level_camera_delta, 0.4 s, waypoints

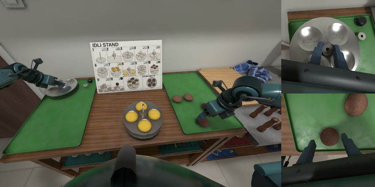R 303 417 287, -6 98 20, 96 0 28, 64. L -491 410 517, 15 79 60, 97 1 -24, 26. Base. Camera 479, 0 69 72, 100 0 0

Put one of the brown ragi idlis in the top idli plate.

R500500500500500500499 L500485500500500499492 B500500500
